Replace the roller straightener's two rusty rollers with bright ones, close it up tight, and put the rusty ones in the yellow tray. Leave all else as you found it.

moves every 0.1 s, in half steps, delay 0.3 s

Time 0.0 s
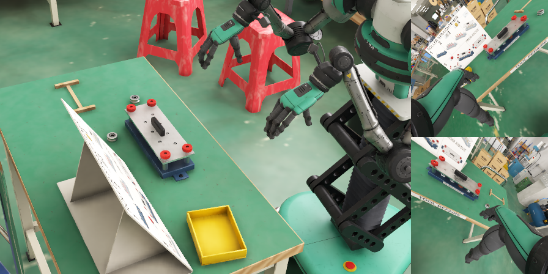C539 R528728631500600500406500467096t515488623i521606624m504606625r487607622l472604602e595735686 L569723545500600500594500533096t515512623i521394624m504394625r487393622l472396602e643739532

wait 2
Li501500500r500511501l500502501
Li502500500m501500500r500542494l502524507
Li502500500m502500500r502563467l506554496
Lr503551448l507561468
Ll505539455
Ll501511465
Ll500500486
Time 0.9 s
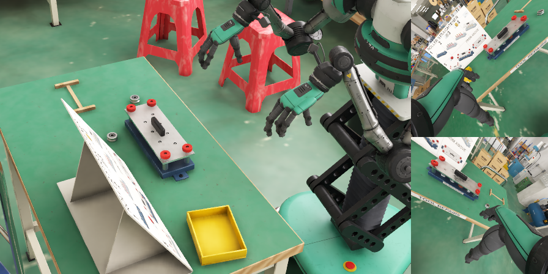C539 R528728631500600500406500467096t515488623i521606624m504606625r487607622l472604602e595735686 L569723545500600500594500533096t515512623i523394624m505394625r488450602l476438606e643739532

Lr500499495l501500495
Ll501499496
Ri501500500r500489501l500498501 Lr500500498l501500498
Ri502500500m501500500r500458494l502476507 Lr500500499l500499499
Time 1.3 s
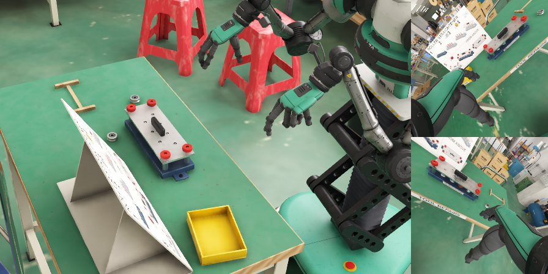C539 R528728631500600500406500467096t515488623i521606624m504606625r487607622l472604602e595735686 L569723545500600500594500533096t515512623i523394624m506394625r490461570l478462563e642739532

Ri502500500m502500500r502437467l506446496
Rr503449447l507439468
Rr502477457l505461455
Rl501489465
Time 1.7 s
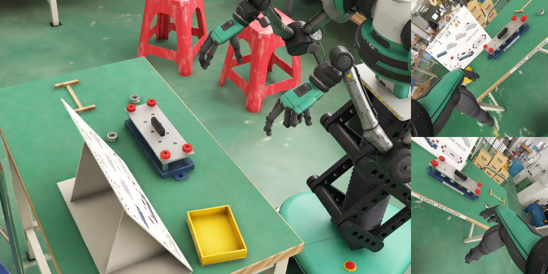C539 R528728631500600500406500467096t515488623i522605624m504606625r487590622l472598605e595735686 L569723545500600500594500533096t515512623i523394624m506394625r490460567l479462560e642739532

Rr500500496l500500486
Rr500500498l501500497
Rr500500498l501500498 B502499501
Rr500500498 B506496502
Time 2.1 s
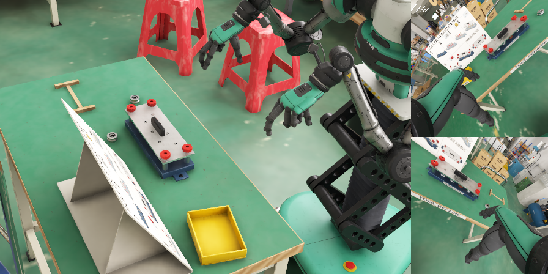C539 R528728631500600500406500467096t515488623i523606624m506606625r490539571l478538564e595735686 L569723545500600500594500533096t515512623i523394624m506394625r490460566l479461560e643739532

Rr500500498 B511492504
Rr500500498l500500498 B517489506
B523486508
Rl500501499 B528482510
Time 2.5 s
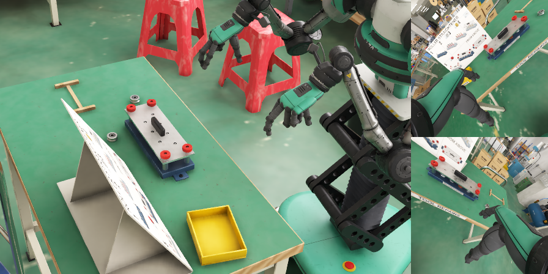C539 R527728631500600500406500467096t515488623i523606624m506606625r490539569l479538562e592735686 L568723545500600500594500533096t515512623i523394624m506394625r490460566l479461560e640739532

Rr500501499 B532479512
B536477513
B539476514
B542474514
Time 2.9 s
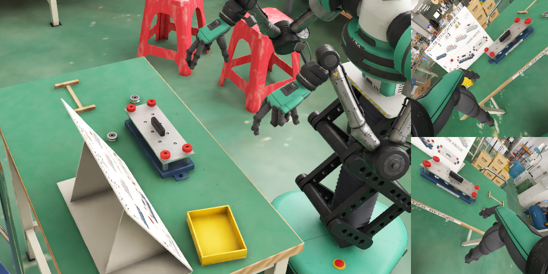C539 R514728630500600500407500464096t515488623i523606624m506606625r490539567l479539560e577735687 L557723546500600500593500536096t515512623i523394624m506394625r490460566l479461560e629739535

B543473515
B543473515
B543473515
B542474515
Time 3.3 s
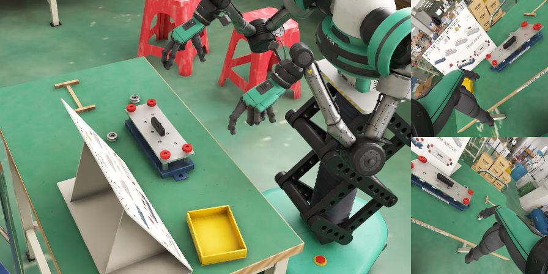C539 R494728628500600500408500461096t515488623i523606624m506606625r490540566l479539560e554735688 L541723546500600500592500539096t515512623i523394624m506394625r490460566l479461560e613739538

B539475514
B536477513
B532479511
B528482510
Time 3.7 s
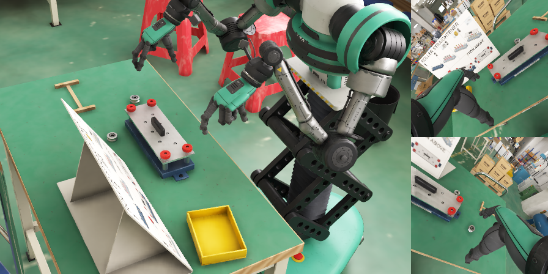C539 R472728625500600500410500456096t515488623i523606624m506606625r490540566l479539560e530735688 L523723545500600500590500544096t515512623i523394624m506394625r490460566l479461560e596739541

B523485508
B518489506
B512493504
B506496502
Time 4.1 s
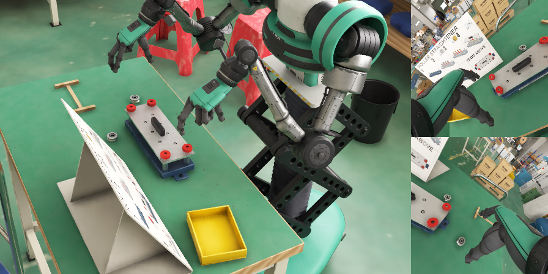C539 R457728623500600500411500453096t515488623i523606624m506606625r490540566l479539560e514735687 L510723544500600500589500547096t515512623i523394624m506394625r490460566l479461560e584739542

hold
hold
hold
hold
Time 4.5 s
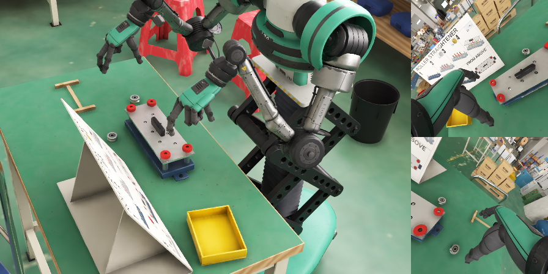C539 R451729622500600500412500453096t515488623i523606624m506606625r490540566l479539560e509735687 L505723544500600500588500547096t515512623i523394624m506394625r490460566l479461560e580739542

R511504489500486500500t500501500i500497501m500499500 L496508501500514500500t500499500i500503501m500501500
R524508478500472500500t500506501i500490501m500493500 L498514505500530500500t500494501i500510501m500507500
R530512473500466500500t500512501i500486501m500488500 L500518506500536500500t500488501i500515501m500512500
R532514473500466500500t500514501i501488500m500488500 L500520506500536500500t500486501i501512500m500512500
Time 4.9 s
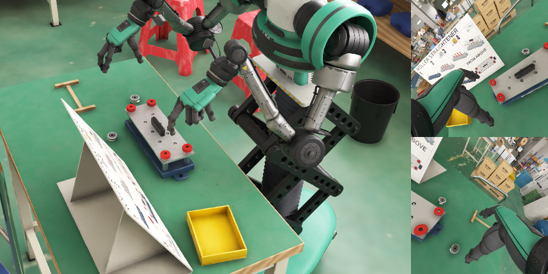C539 R452728622500600500412500452096t515488623i523605624m506606625r490540566l479539560e510735687 L505723544500600500589500546096t515512623i523394624m506394625r490460566l479461560e581739542

R533514474500464500500t500512500i501489500m500488500 L498520507500534500500t500488500i501511500m500512500
R533512474500464500500t500512500i500489500m500488500 L498520505500534500500t500489500i500511500m500512500
R533514474499464498500t500513500i500489500m500488500 L498520505500536500500t500487500i500511500m500512500
R532514473499464498500t500513500i500489500m500488500 L498522507501536502500t500487500i500511500m500512500
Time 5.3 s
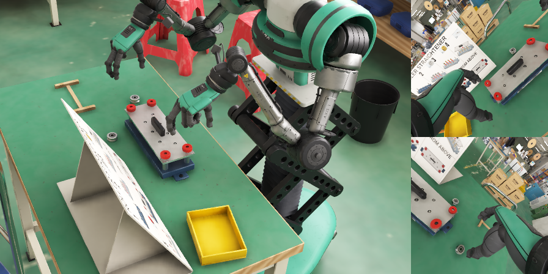C539 R459731616500600500427500432076t515501624i524590625m506594625r490540566l479539560e512735688 L505727546500600500598500522075t515499624i524410625m506406625r490460566l479461560e586740541

R532514473498464501500t500511500i500495500m501488500 L497520508503534501500t500489500i500505500m500512500
R532512473498466501500t500502500i500494500m501495500 L497520508502534499500t500497500i500505500m500505500
R530512473500466500500t500502500m500496500 L497518508500536500500t500498500i500503500m500504500
R528512472499464498500t500499500i500498500 L498518507500536500500t500501500i500501500m500501500
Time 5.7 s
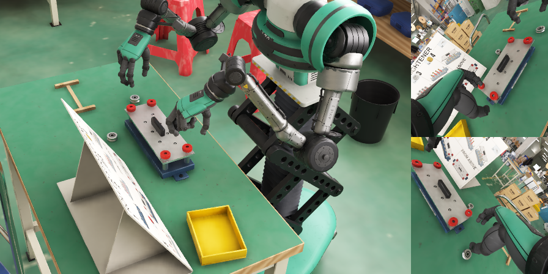C539 R466734611500600501448500415046t515516624i524576626m506578625r490540566l479539560e512736689 L505732547500600500600500496046t515484624i524424626m506422625r490460566l479461560e590740540

R528512472499464498500t500508499i500497499m500495499r500500498l500500499 L498520505500534500500t500494499i500503499m500504499r500500499l500500499
R528516472500466500500t500501500i500499500m500499500r500500499 L498524505500532500500t500498500i500501500m500501500r500500499
R520530479500476500500t500507499i500496499m500497499r500500499 L500536504501524502500t500495500i500503500m500502500
R509546490500486500500t500499500i500501500m500502500r500500501 L501546502501516502500t500500501i500499500m500499500r500500501
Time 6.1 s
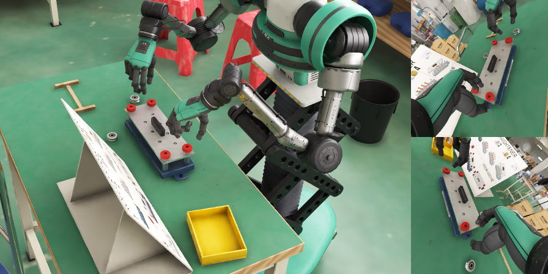C539 R472737605500600500472500404039t515519624i524573626m506573625r490540566l479539560e511736687 L504736549500600500595500470039t515481624i524427626m506427625r490460566l479461560e591739538

R505542496l500500501 L502542499r500500501
R502528499498498501500 L502530499t500501500
R500514500 L500514500
R500506500 L498504501
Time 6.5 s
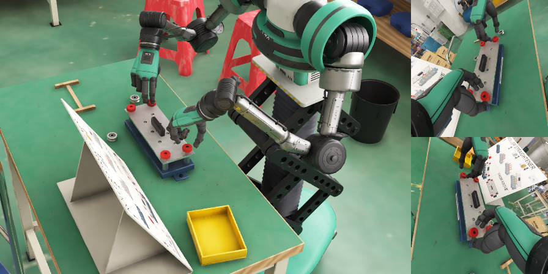C539 R476744601500600501488501401033t515523624i524570625m506571625r490540566l478539559e513736688 L504744549500600500589500455034t515478625i524429625m506428625r490460566l479461559e595740538

hold
hold
hold
R479500485 L489498526
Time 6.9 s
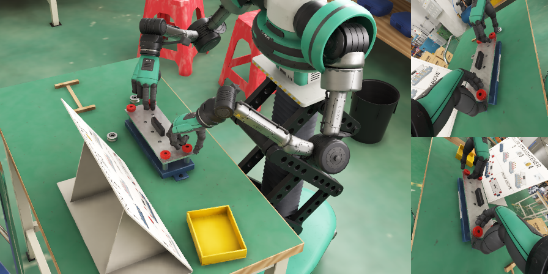C539 R476747601500600500488500401035t515522624i524572625m506573625r490540566l478539560e514737689 L504747549499600500589500455035t515478624i524427625m506428625r490460566l479461559e596740539

R462500468e475498458 L475498546e469506520
R472498455 L459500539
R498498451i500501501 L451500517
R527498464 L457498484500500500500t498495499
R547498482t504513499i499496500m500497500r500500498l501500498 L474498461t496495499
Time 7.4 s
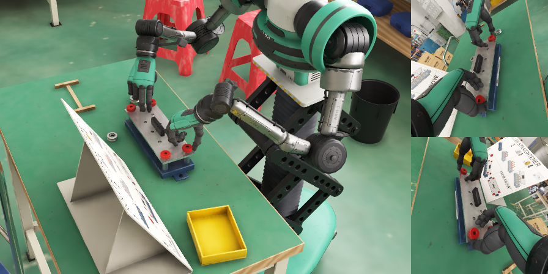C539 R471747597500600500488500401039t515518624i524572625m506573625r490540566l478539560e511737682 L500747555500600500589500455040t516483625i524427625m506428625r490460566l479461559e591741542

R550500508t508519497i499492498m500493498r500500497l501500497 L502498454t494498499
R538500532t509499502i500501500m500500501r500500501l501500500 L530498461t494502500
R504502544t507487503m500503501r500500502l500500501 L547498488t497503500
R474502538t505479504 L546500514t500507501
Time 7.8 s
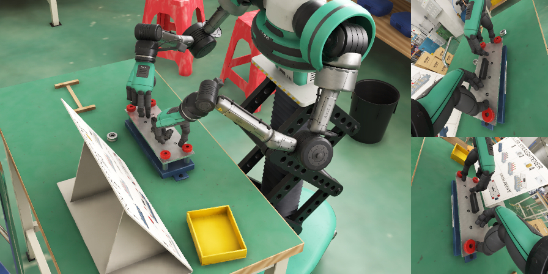C539 R475747591499600500489500401027t505529622i523570626m506571625r490540565l479539559e512738681 L492747552500600500589500455032t517475624i524428625m506428625r490460566l479461559e586739540

R454502520t500477504 L523500538t503505501
R449502496t494477503 L498500550t506503501
R464502473t488485502 L471502541t507499501
R491500459t487499500 L454502515t506494500
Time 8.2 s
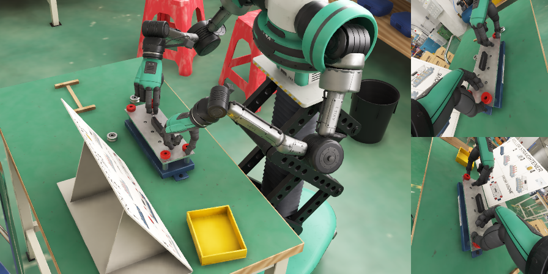C539 R476746597500600500488500401028t527529623i524572626m506572625r490540566l479539559e512737685 L501746550499600500589500455036t509479623i524428625m506428625r490460566l479461559e593740539

R522498464t489508500 L455500483t503492500
R544496481t494516500 L472498460t499493499
R548498507t502522501 L501498452t496496500e501494491
R539500528t511525501 L530500456t494500500e525500493
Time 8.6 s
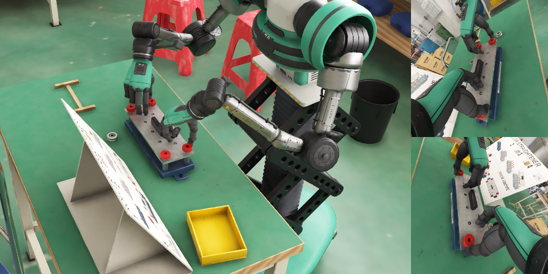C539 R471746592500600500488500401058t513500624i524573626m506572625r490540566l479539559e509736680 L495747557500600500589499455039t519483625i524430625m506428625r490460566l479461559e587740541

R514500535t514527501 L549502481t496503501
R487500528t515526499e506500517 L551502510t498509501
R464498507t514522497 L531500537t503510501
R457496484t511518497 L507498551t507507501
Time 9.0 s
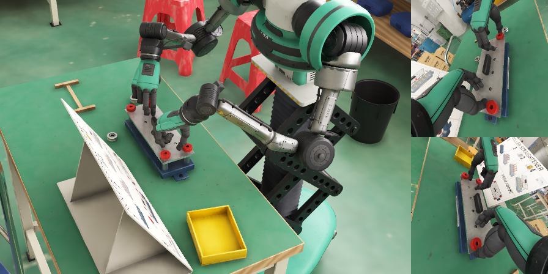C539 R477747596499600500488500401048t503510624i524573626m506572625r490540566l479539559e513737686 L496746548500600500589500455027t514470623i524428625m506428625r490460566l479461559e590739539

R473496463t506518496 L475498542t510501501
R500498451t505519496 L453498518t507496500
R534498459 L456498485t504493500
R549498481t503503500 L474498461t500494500
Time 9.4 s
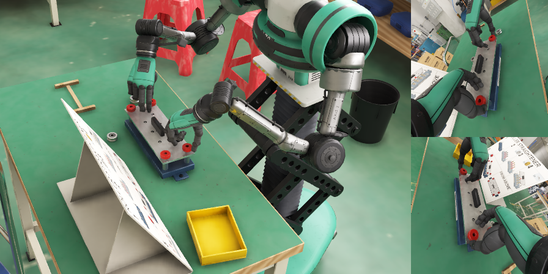C539 R471746597500600500488500401038t516520625i524573626m506572625r490540566l479539559e510736682 L501746555500600499589500455043t512486625i524428625m506428625r490460566l479461559e591741541

R544498513t496490503 L501500452
R524498536t495486503 L525502458
R497498542t495488502 L544502481t492508501
R473496536 L550502507t494515502
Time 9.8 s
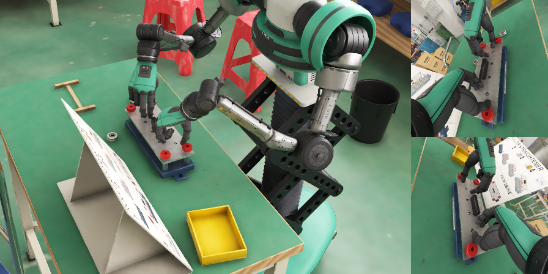C539 R477746590500600500488500401022t521535622i524573626m506572625r490540566l479539559e512737681 L493745552500600500589500455030t524473624i524428625m506428625r490460566l479461559e586739539

R457498517t494493501 L534504534t499519503
R456498491t492496500 L509504552t504519503
R473498468t492501500 L477502545t508508501e476506520
R497498454t495506499 L456500519t510499500
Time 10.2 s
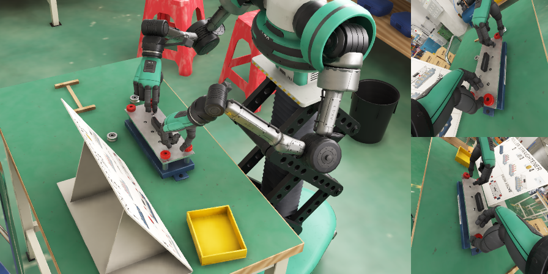C539 R476746598500600500488500401037t520521625i524573626m506572625r490540566l479539559e512736686 L500745549499600499589500455030t505473623i524428625m506428625r490460566l479461559e593740539

R524500461t499508499 L456500485t508490500
R543500479t504510499 L467502459t501483500
R545500506t508510500 L497502452t494483500
R537502529t515505502 L523500455t486480500
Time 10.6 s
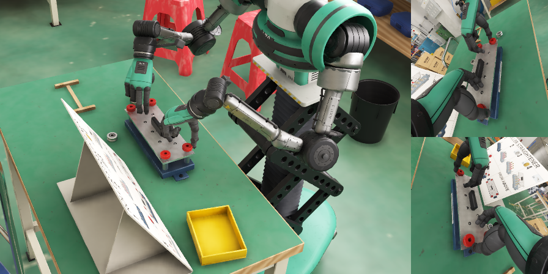C539 R472745592500600500488500401043t507514624i524573626m506572625r490540566l479539559e509736680 L496746556501600500589499455054t521497624i524428625m506428625r490460566l479461559e586740541

R511502539t520495504e518504530 L537500475t477481500
R482502541t514484505 L541502495t474487499
R475504535t508478505 L529500497t474494499
R482504526t499477504 L515498494t481495498
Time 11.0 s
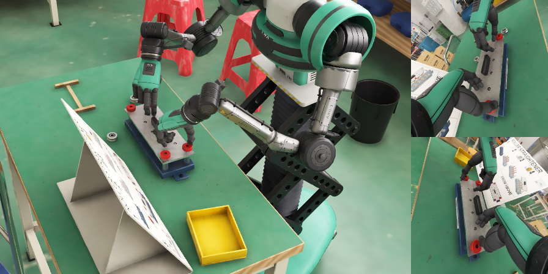C539 R479745594499600499489499401018t509540620i524573626m506572625r490540566l479539559e513737684 L497746549501600501590500456035t539478623i524428625m506428625r490460566l479461559e590739539

R489502515t497483502 Lt486497498
R498500505t494496500 L502500499t491498499
Rt494504500 Lt496499500
Rt495506499 Lt498500500
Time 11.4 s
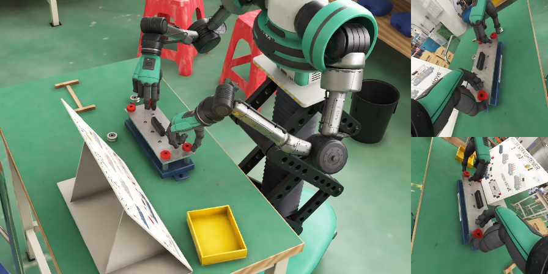C539 R476746600500600500488500401039t522519625i524573626m506572625r490540566l479539559e514737688 L503746549500600500590500455031t511474623i524428625m506428625r490460566l479461559e595740539

Lt506503501
Lt509505501
R495500498t499501500 L498500505t509505501
R478500483 L492502524t505503501
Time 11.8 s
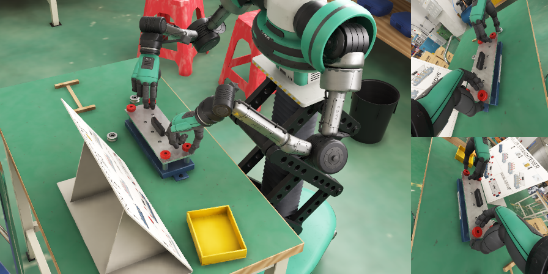C539 R476746601500600500488500401038t516520625i524573626m506572625r490540566l479539559e514737688 L503746549500600500589500455030t505473623i524428625m506428625r490460566l479461559e595740539

R465502464 L482502543
R476502454 L468500538
R500500451 L454498520t502494500
R527500464t502506500 L456498487t499492499
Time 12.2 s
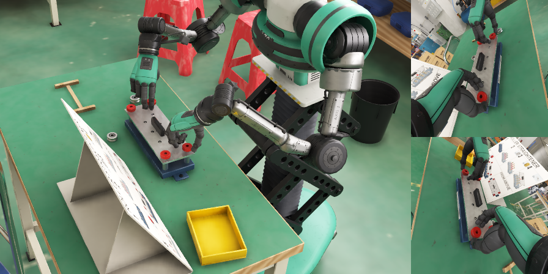C539 R473746598500600500488500401038t515520625i524573626m506572625r490540566l479539559e511736684 L502746552500600500589500455039t513482624i524428625m506428625r490460566l479461559e593740540

R545500483t505507500 L470498462t496491499e476492494
R547500512t509505500 L500496451t493496499e501496491
R538502537t510498501 L532496460t493502500
R505500547t508493501 L549498488t496504500
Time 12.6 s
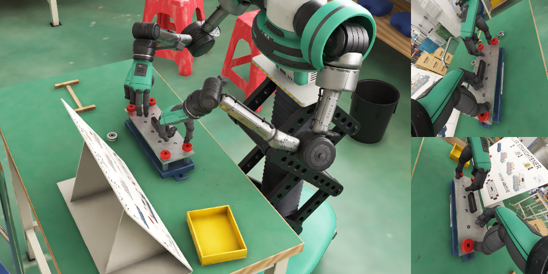C539 R473746591499600500488500401035t507522624i524573626m506572625r490540566l479539559e510736679 L494746554500600500589500455033t521476624i524428625m506428625r490460566l479461559e585739540

R474500544t503490502 L549500515t499506501
R457502521t498489501 L528502534t502506501
R455504496t496491501 L502504544t505504501
R468502472t495496500 L478504538t505501501
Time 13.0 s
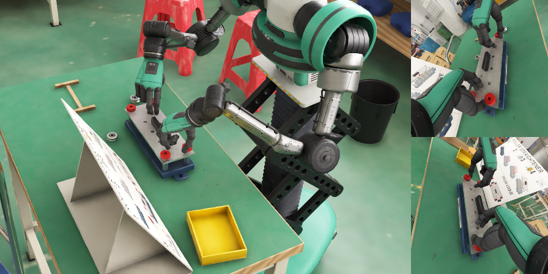C539 R478745596499600500488500401029t522528623i524573626m506572625r490540566l479539559e512737686 L500745548499600500589500455032t509475623i524428625m506428625r490460566l479461559e593740539

R486502458t494503500 L464502524
R510500460t494509500 L460500501t502497500
R531502469t496514499 L463500482t501497500
R542502486t502515499e519512495 L480500465t498497500
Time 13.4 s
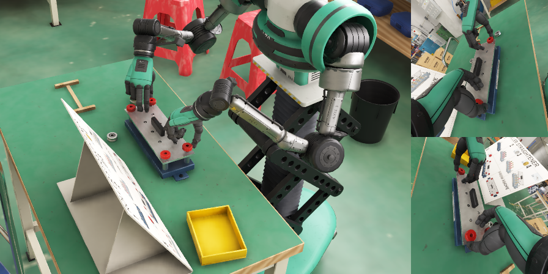C539 R470746595500600500488500401049t519509625i524573626m506572625r490540566l479539559e509735681 L500746556500600500589500455040t515482625i524428625m506428625r490460566l479461559e590741541

R543502507t507511499 L498500456t495499500
R534502528t509505500 L518498459t494503500
R518502540t508498502 L534498472t494507500
R492502542t506492502 L542500497t497510501
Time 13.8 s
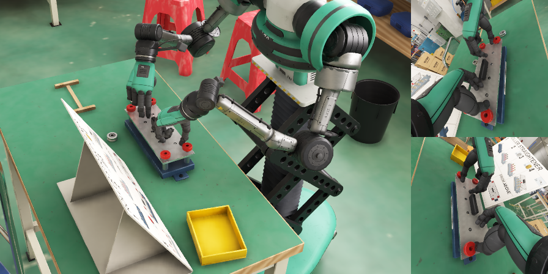C539 R475746590499600500489500401032t507526623i524573626m506572625r490540566l479539559e511737680 L493746553500600500589500455030t520473624i524428625m506428625r490460566l479461559e586739539

R476502537t502488503 L539500513t500510501
R477500530t498488502 L530500512t503508501e525508510
R488498524t494490502 L520498501t505504500
Rt494495500 L509498496t503498500
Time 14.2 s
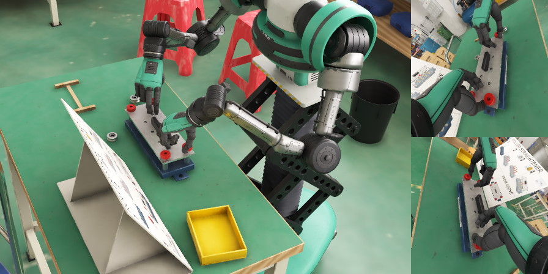C539 R478746596500600500488500401027t523530623i524573626m506572625r490540566l479539559e513737686 L500745548499600500589500455035t510478624i524428625m506428625r490460566l479461559e592739538

R501498504t496500500 L506500498
Lt501496500
Rt499503500
hold
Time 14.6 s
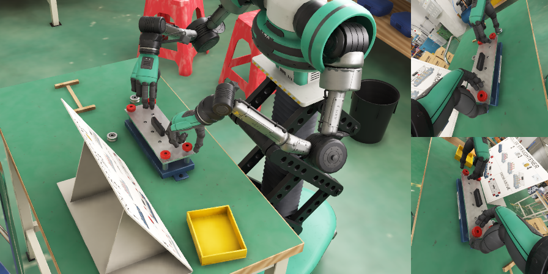C539 R475746601500600500488500401040t517518625i524573626m506572625r490540566l479539559e513736688 L503745549500600500589500455039t515482624i524428625m506428625r490460566l479461559e595740539

R500500500
L500500500500506500500
L500500500500540500500
L500500500500578500500
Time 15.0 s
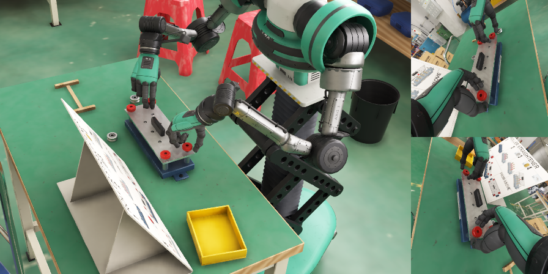C539 R475745601500600500488500401037t515521625i524573626m506572625r490540566l479539559e513736688 L503745549500600500589500455036t515479624i524428625m506428625r490460566l479461559e595740539

L500500500500596500500
L501498502502600499500e448446438
L503498501502600499500e449430428
L502498499500598500500e446418431
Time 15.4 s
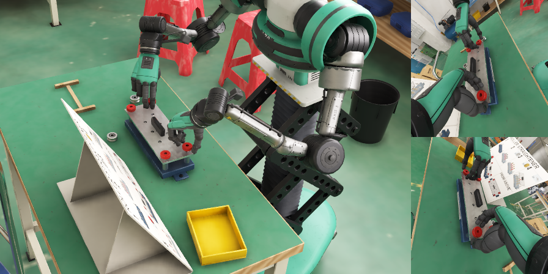C539 R475745601500600500488500401037t515521625i524573626m506572625r490540566l479539559e513736688 L503745549500600499559500420036t515479624i524428625m506428625r490460566l479461559e588735533

L502500499502598499500e440412444
L502498499502598499500e435408459
L502498499502598499500e432410473
L500498500500598500500e430412486
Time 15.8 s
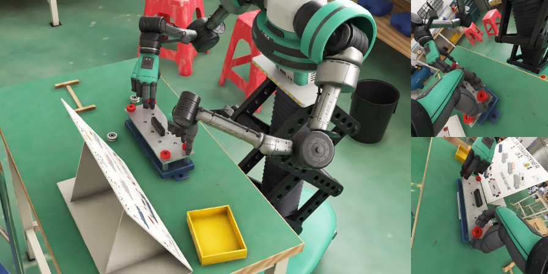C539 R475745601500600500488500401037t515521625i524573626m506572625r490540566l479539559e513736688 L504745550500600499490499400036t515479624i524428625m506428625r490460566l479461559e577719519

L499500498500598500500e433414498
L501498497500590500500e442418505
L501498497500556500500
L502498499500522500500
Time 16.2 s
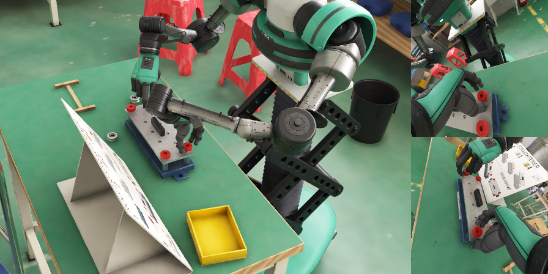C539 R475745601500600500488500401037t515521625i524573626m506572625r490540566l479539559e513736688 L504745550500600500426500432036t515479624i524428625m506428625r490460566l479461559e562700515

hold
L500500500
Rt500504500i500496500m500497500 L500500500499502498500t500497500i500502500m500502500e496492500
Rt500506500i500494500m500495500 L500500500499514498500t500495500i500504500m500504500e490482502
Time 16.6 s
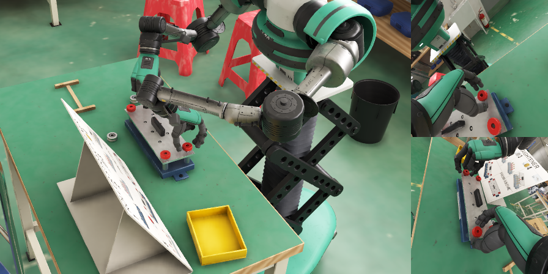C539 R475745601500600500488500401037t515521625i524573626m506572625r490540566l479539559e513736688 L504745549500600500412500453036t515479624i524428625m506428625r490460566l479461559e558694516

Rt500506500i500494500m500495500 L500500500500526500500e487476505
Rt500506500i500493500m500495500 L500498500500520500500t500496500i500504500m500504500
R502500499t500506500i500493500m500495500 L502498499500508500500t500496500i500504500m500504500e496484500
Rt500501500i500493500m500495500 Lt500498500i500504500m500504500e499484496
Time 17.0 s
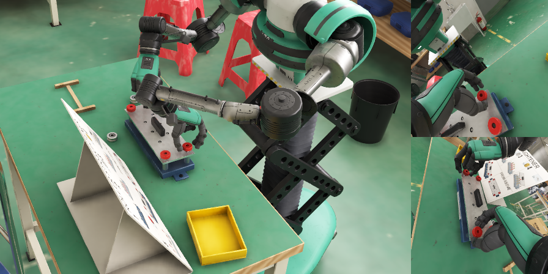C539 R475745601500600500488500401027t515526625i524567626m506568625r490540566l479539559e513736688 L504745549500600500407500462029t515475624i524431625m506431625r490460566l479461559e556691516

R502500499t500500499i500498499m500495500 Lt500500499i500504500m500504500
Rt500507498i500496498m500498499 Li500504500m501504500e499488498
Rt501516496i499494498m500496498r500500498l500500499 Li500504500m501504500
Rt502523494i498490498m500494497r500500497l501500497 Lt500500501i500504500m500504500e497484499
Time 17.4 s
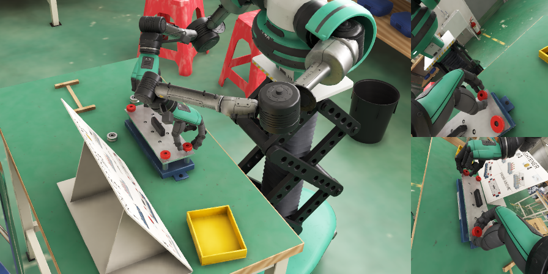C539 R475745600500600500488500401021t515526625i524562626m506563626r490540566l479539559e513736688 L504745549500600500406500466024t515475625i524436625m506436625r490460566l479461559e555688516

R500498500t502518495i498492498 Lt500501500i500502500m499500500
Ri498491497r500500497l501501497 Lt501493499i499502499m500502499r500500499e497486499
R502500499500496500500m499493497r500500497 L497498499500496500500t501488497i499504498m500504498r500500497l500500497
R502496499500484500500r500500497l500500498 L498496501500484500500t501486497i499506498m500506498l501500497e504482494
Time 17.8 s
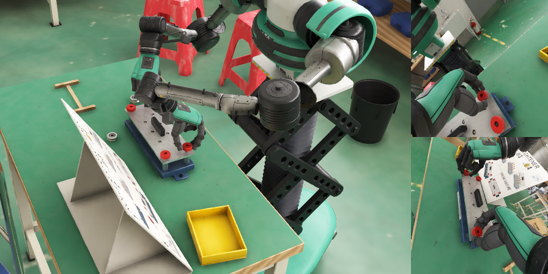C539 R476745601500600500488500401018t514529625i524562626m507563625r490540564l479539557e513736688 L504745549500600500406500466022t515476625i524439626m506439625r490460566l479461559e555686516

R500492500500466500500t503517495r500500497l500500498 L501494502500466500500t501486497i499508498m499507497r500500497
R500494500500432500500 L501494502500434500500t501486497m499508497r500500497l501499498
R502496499502404499500t503518495r500501497l500501498e446472465 L501494502501404502500t502484495i498509497m500509496r500500497l500500498
R502498499499390498500t503520494i499490497m500492497l500501498 L501496502501390502500t502481494i498510496r500500497l500500498
